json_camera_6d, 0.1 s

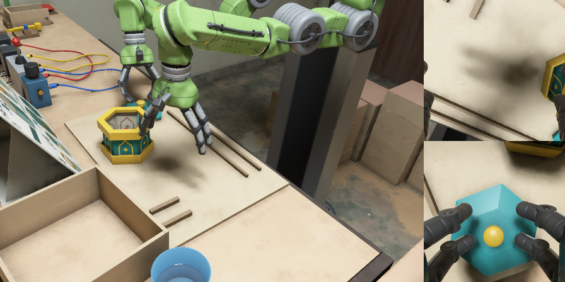R -210 -131 1110, 5 96 29, -94 14 -30, 42, tips 18 -29 147, 18 29 147, -18 29 147, -18 -29 146. L -83 -12 850, -7 81 58, -92 -27 27, 126, tips 18 74 147, 18 -74 147, -18 -74 147, -18 74 147. Base. Camera 634, 7 -81 -58
{"right": {"position": [-0.210, -0.131, 1.110], "rotation": [0.324, 0.258, -0.910, -0.945, 0.140, -0.297], "gripper": 0.042, "thumb": [0.018, -0.029, 0.147], "index": [0.018, 0.029, 0.147], "middle": [-0.018, 0.029, 0.147], "ring": [-0.018, -0.029, 0.146]}, "left": {"position": [-0.083, -0.012, 0.850], "rotation": [-0.376, 0.521, -0.766, -0.924, -0.271, 0.269], "gripper": 0.126, "thumb": [0.018, 0.074, 0.147], "index": [0.018, -0.074, 0.147], "middle": [-0.018, -0.074, 0.147], "ring": [-0.018, 0.074, 0.147]}, "base": [0.000, 0.000, 0.000]}

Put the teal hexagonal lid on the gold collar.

{"right": {"position": [-0.209, -0.120, 1.121], "rotation": [0.324, 0.258, -0.910, -0.945, 0.141, -0.296], "gripper": 0.034, "thumb": [0.018, -0.024, 0.146], "index": [0.018, 0.024, 0.146], "middle": [-0.018, 0.024, 0.146], "ring": [-0.018, -0.024, 0.146]}, "left": {"position": [-0.083, -0.012, 0.850], "rotation": [-0.376, 0.521, -0.766, -0.924, -0.270, 0.270], "gripper": 0.126, "thumb": [0.018, 0.074, 0.147], "index": [0.018, -0.073, 0.147], "middle": [-0.018, -0.073, 0.147], "ring": [-0.018, 0.074, 0.147]}, "base": [0.000, 0.000, 0.000]}
